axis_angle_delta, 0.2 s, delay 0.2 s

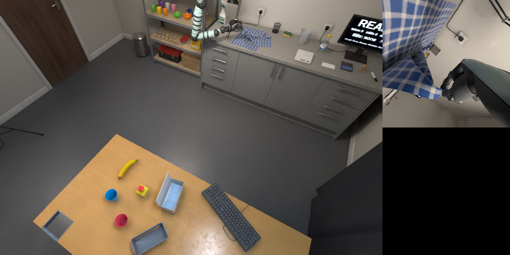R 427 228 234, 100 0 7, 0 100 -1, 0, tips 12 42 123, 21 52 125, 5 45 62, -12 43 56, -28 41 51. Base. Camera 1042 -2018 1442, -30 51 -80, 87 50 0

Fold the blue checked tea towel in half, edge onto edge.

position: -6.0 -2.0 -6.7; rotation: 0.07 -0.21 0.98 4.4; thumb: 0.5 1.0 -0.3; index: -0.1 -1.1 -0.5; middle: 0.0 0.0 0.0; ring: 0.0 0.0 0.0; little: 0.0 0.0 0.0
base: 0.0 0.0 0.0
